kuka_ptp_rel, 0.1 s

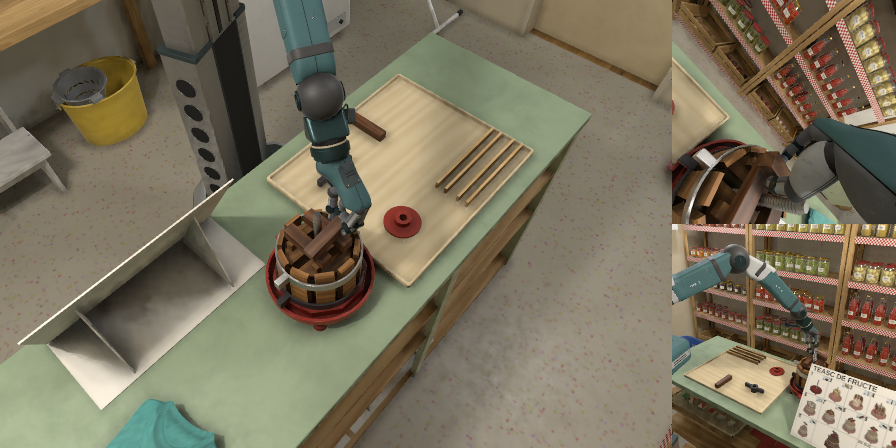R joints 48 57 78 11 -28, 518 -508 220, -20 -19 -96, 90 -43 -10, 10, tips 16 29 124, 16 64 125, 7 45 63. Torso joints 802. Base. Camera 720 -993 992, -22 52 -83, 92 39 0

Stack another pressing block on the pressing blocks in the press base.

PTP_REL {A1 -0.02, A2 0.54, A3 -0.41, A4 -0.14, A5 0.01}
GRIP(0.0)
